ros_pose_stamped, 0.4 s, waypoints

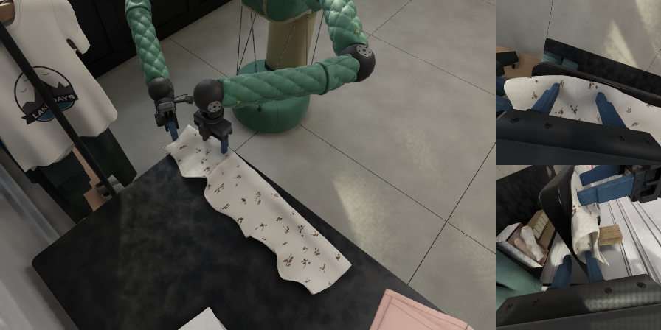R 972 352 823, 45 86 -22, 11 20 97, 26. L 903 465 850, 0 0 -100, -8 100 0, 69. Camera 1302 955 1680, -41 -36 -84, -68 74 2
right_pose: {position: {x: 0.9716, y: 0.3524, z: 0.8233}, orientation: {x: 0.188, y: 0.759, z: 0.606, w: 0.148}}
right_gripper: {position: 0.0260}
left_pose: {position: {x: 0.9029, y: 0.4653, z: 0.8499}, orientation: {x: -0.038, y: 0.999, z: -0.001, w: 0.000}}
left_gripper: {position: 0.0686}

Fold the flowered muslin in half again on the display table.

right_pose: {position: {x: 0.9539, y: 0.3150, z: 0.8222}, orientation: {x: 0.133, y: 0.771, z: 0.614, w: 0.107}}
right_gripper: {position: 0.0455}
left_pose: {position: {x: 0.9027, y: 0.4652, z: 0.8475}, orientation: {x: -0.034, y: 0.999, z: 0.001, w: 0.003}}
